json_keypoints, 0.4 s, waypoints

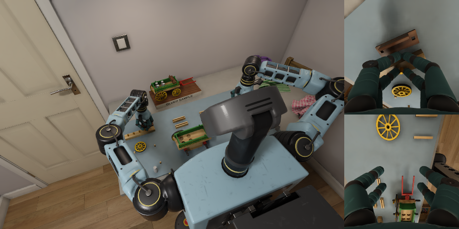R 402 -301 985, 0 0 -100, -100 -3 0, 64, tips 19 -40 131, 19 41 131, -19 40 131, -19 -40 131. L 573 193 841, -9 5 -99, -50 -87 0, 0, tips 19 9 130, 19 -8 130, -19 -12 131, -19 11 131. Base. Camera -100 190 1629, 66 -16 -74, -33 -94 -8
{"right": {"points": [402.6, -301.2, 1104.9, 444.4, -299.9, 984.8, 360.1, -302.2, 985.1], "thumb": [19.0, -39.9, 130.7], "index": [18.6, 40.7, 130.9], "middle": [-18.6, 40.4, 131.1], "ring": [-18.6, -39.9, 130.9]}, "left": {"points": [583.5, 186.9, 960.2, 567.9, 184.4, 840.8, 577.8, 201.8, 840.8], "thumb": [18.6, 8.6, 130.3], "index": [18.6, -7.7, 130.0], "middle": [-18.6, -11.5, 131.0], "ring": [-18.6, 11.1, 131.0]}, "base": [0.0, 0.0, 0.000]}

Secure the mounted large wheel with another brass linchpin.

{"right": {"points": [402.6, -300.9, 1105.0, 444.3, -299.7, 984.9, 360.1, -301.9, 985.1], "thumb": [18.9, -40.7, 130.6], "index": [18.6, 40.9, 130.9], "ring": [-18.6, -40.6, 130.9]}, "left": {"points": [584.7, 187.4, 970.1, 568.4, 183.7, 850.7, 579.7, 203.5, 850.7], "thumb": [18.6, 9.9, 130.4], "index": [18.6, -9.7, 130.6], "middle": [-18.6, -8.4, 131.6], "ring": [-18.6, 10.0, 130.8]}, "base": [-0.1, 0.2, 0.000]}
